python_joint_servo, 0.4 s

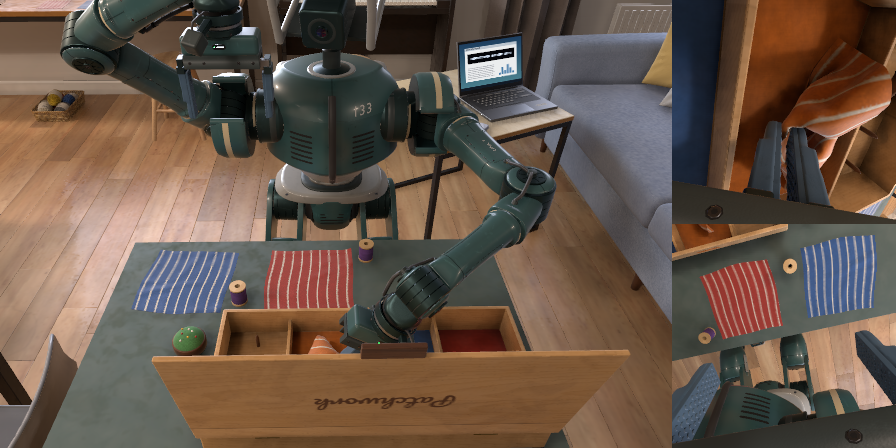R joints 144 38 -92 95 -41 115 -112, 312 -163 392, 0 0 -100, 0 -100 0, 110. L joints 88 24 -92 73 -68 64 -138, 553 14 45, 0 -53 -85, 0 -85 53, 7. Torso joints 255. Base. Camera 1060 -9 746, -79 1 -62, 2 100 0
right.servo_j([2.518, 0.662, -1.598, 1.657, -0.721, 2.010, -1.955])
right.gripper.move(0.110)
left.servo_j([1.532, 0.418, -1.602, 1.268, -1.186, 1.111, -2.400])
left.gripper.move(0.007)
torso.move(0.255)
base.move(0.000, 0.000, 0.000)

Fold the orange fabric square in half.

left.servo_j([1.589, 0.347, -1.687, 1.240, -1.270, 1.186, -2.315])
left.gripper.move(0.006)
